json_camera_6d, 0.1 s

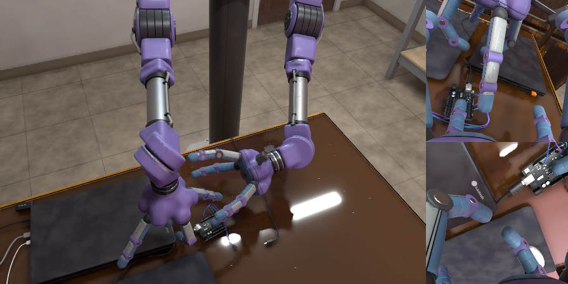R -98 225 937, 4 72 69, 64 51 -57, 27, tips 0 -23 164, 146 0 158, 0 23 163, -146 0 158. L -14 131 967, -91 40 -14, -30 -84 -45, 187, tips 0 110 179, 110 0 179, -1 -97 186, -110 0 179. Camera 904, 1 -69 -73
{"right": {"position": [-0.098, 0.225, 0.937], "rotation": [0.767, -0.461, 0.446, 0.640, 0.512, -0.572], "gripper": 0.027, "thumb": [0.000, -0.023, 0.164], "index": [0.146, 0.000, 0.158], "middle": [0.000, 0.023, 0.163], "ring": [-0.146, 0.000, 0.158]}, "left": {"position": [-0.014, 0.131, 0.967], "rotation": [0.298, 0.361, -0.884, -0.298, -0.844, -0.445], "gripper": 0.187, "thumb": [0.000, 0.110, 0.179], "index": [0.110, 0.000, 0.179], "middle": [-0.001, -0.097, 0.186], "ring": [-0.110, 0.000, 0.179]}}

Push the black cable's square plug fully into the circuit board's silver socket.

{"right": {"position": [-0.098, 0.226, 0.936], "rotation": [0.767, -0.462, 0.445, 0.640, 0.513, -0.572], "gripper": 0.105, "thumb": [0.000, -0.075, 0.184], "index": [0.147, 0.000, 0.157], "middle": [0.000, 0.072, 0.183], "ring": [-0.145, 0.000, 0.157]}, "left": {"position": [-0.013, 0.136, 0.983], "rotation": [0.300, 0.402, -0.865, -0.291, -0.825, -0.484], "gripper": 0.195, "thumb": [0.000, 0.110, 0.179], "index": [0.110, 0.000, 0.179], "middle": [-0.010, -0.143, 0.157], "ring": [-0.110, 0.000, 0.179]}}
